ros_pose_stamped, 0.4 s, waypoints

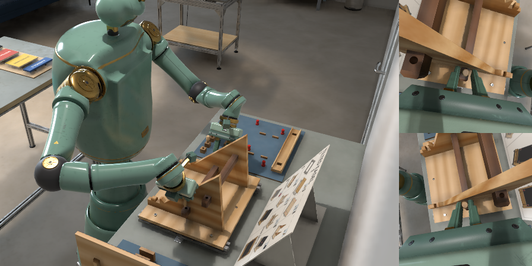R 423 -303 152, 6 50 -87, 99 -11 0, 14. L 456 -27 108, -6 -50 -86, -99 11 0, 26. Base. Camera 753 -1193 1037, -25 79 -56, 95 32 2
right_pose: {position: {x: 0.4233, y: -0.3026, z: 0.1521}, orientation: {x: -0.720, y: -0.645, z: -0.193, w: 0.171}}
right_gripper: {position: 0.0145}
left_pose: {position: {x: 0.4556, y: -0.0273, z: 0.1082}, orientation: {x: 0.644, y: -0.720, z: 0.173, w: 0.195}}
left_gripper: {position: 0.0265}
base: {forward: 0.0000, left: 0.0000, turn_left: 0.000}

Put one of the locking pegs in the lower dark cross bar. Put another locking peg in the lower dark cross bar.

right_pose: {position: {x: 0.4247, y: -0.3015, z: 0.1467}, orientation: {x: -0.720, y: -0.645, z: -0.193, w: 0.171}}
right_gripper: {position: 0.0004}
base: {forward: 0.0000, left: 0.0002, turn_left: 0.000}
